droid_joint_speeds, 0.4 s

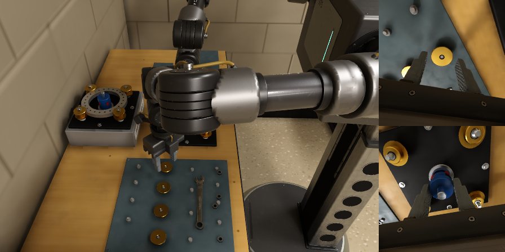R joints 93 3 -111 95 -69 2 -2, 477 -32 57, 0 0 -100, 6 -100 0, 39. L joints 95 21 -118 96 -63 1 123, 525 177 37, 1 0 -100, -66 -75 0, 50. Torso joints 733. Base. Camera 399 752 727, 7 -73 -68, -100 -10 0

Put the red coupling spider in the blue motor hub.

[-0.02, 0.00, -0.01, -0.02, 0.01, -0.01, -0.02, 1.00, 0.00, 0.00, 0.00, 0.00, 0.00, 0.00, 0.00, 0.55, 0.000, 0.000, 0.000, 0.000]
